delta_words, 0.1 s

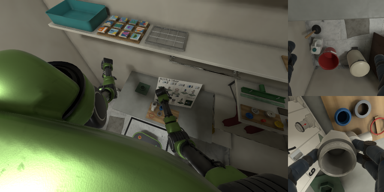R 170 861 406, -1 100 -3, -59 -3 -81, 50, tips 0 -34 145, 12 33 147, -12 33 147. L -345 830 567, 0 100 0, -45 0 -89, 126, tips 0 75 145, 12 -74 147, -12 -74 147. Base. Camera 1029, 0 89 45, 100 0 0

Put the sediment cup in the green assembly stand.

R right 0 close 15t500522494i500480495m500481496 L right 0 B515550501
